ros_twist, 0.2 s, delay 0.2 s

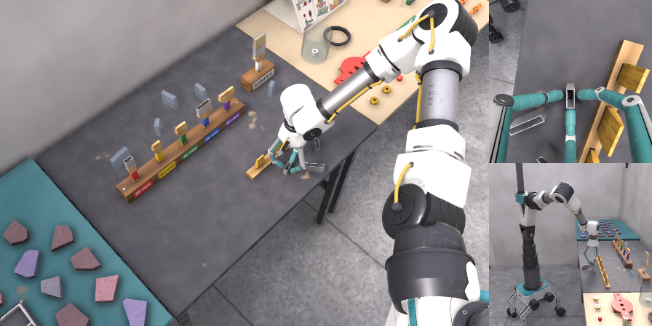R 240 -581 25, 0 0 -100, 58 -81 0, 25, tips 0 -20 199, 16 9 199, -16 9 199. Base. Camera 307 160 1188, 5 -53 -84, -100 -10 0

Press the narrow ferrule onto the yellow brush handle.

twist: {linear: {x: 0.000, y: 0.000, z: 0.000}, angular: {x: 0.00, y: 0.00, z: 0.00}}
gripper: {position: 0.012}
thumb: {thumb_x: 0.000, thumb_y: 0.019, thumb_z: 0.000}
index: {index_x: -0.017, index_y: -0.009, index_z: 0.000}
middle: {middle_x: 0.014, middle_y: -0.005, middle_z: 0.000}
cmd_vel: {linear: {x: 0.000, y: 0.000}, angular: {z: 0.00}}
